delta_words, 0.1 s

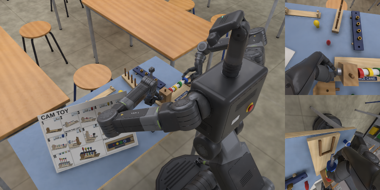R 266 1069 1174, -84 34 -42, 53 65 -55, 21, tips 14 21 124, 15 70 125, 7 45 62, -10 43 56, -22 42 51. L 88 1065 1007, 68 71 18, 72 -61 -33, 0, tips 15 -38 124, 16 -56 126, 6 -44 74, -10 -40 66, -21 -39 60. Base. Camera 1878, 0 72 70, 100 0 0

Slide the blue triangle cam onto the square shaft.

R left 7 near 7 tipaway 1 tipleft 1 close 15t502511498i501489498m500500500r500500500l501500501 L right 1 open 1t503501500i500500500m500500500r500500500l500500500 B500500500
